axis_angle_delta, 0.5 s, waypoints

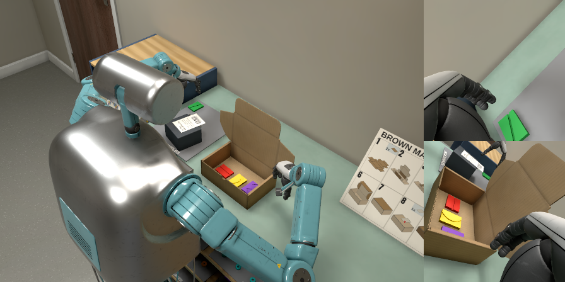R 445 -202 143, 7 12 -99, 50 86 14, 70, tips 15 5 124, 21 89 126, 4 89 125. L 587 427 110, 0 -1 -100, -100 5 0, 94, tips 15 8 124, 21 -101 126, 4 -101 125. Base. Camera -326 -693 1146, 51 54 -67, 73 -69 0

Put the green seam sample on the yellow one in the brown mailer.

right position: 0.0 0.0 0.0; gripper: 6.9; thumb: 0.0 0.0 0.0; index: 0.0 0.0 0.0; middle: 0.0 0.0 0.0
left position: 1.7 0.8 -1.9; rotation: 0.97 -0.23 0.00 0.5; gripper: 9.2; thumb: 0.0 -0.1 0.0; index: 0.0 0.0 0.0; middle: 0.0 0.2 0.0
base: 0.0 0.0 0.0
